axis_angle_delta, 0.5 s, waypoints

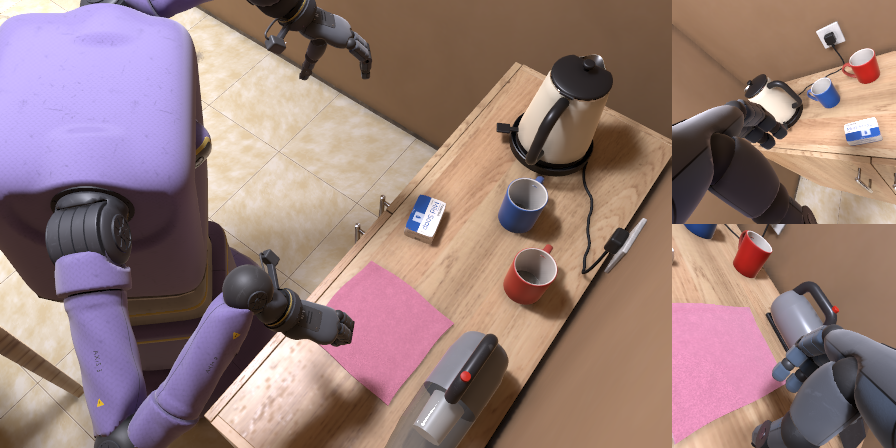R 419 -394 139, -1 0 -100, 96 -28 0, 42, tips 17 6 106, 26 64 106, 7 64 106. L 484 -12 347, 0 0 -100, -100 0 0, 83, tips 17 11 104, 26 -92 107, 7 -92 107. Camera 419 -729 1081, 4 50 -87, 99 -11 -2

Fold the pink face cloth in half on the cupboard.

right position: 3.6 11.8 -8.3; rotation: 0.00 -0.01 -1.00 30.8; gripper: 4.2; thumb: 0.0 0.0 0.0; index: 0.0 0.0 0.0; middle: 0.0 0.0 0.0
left position: 0.0 0.0 0.0
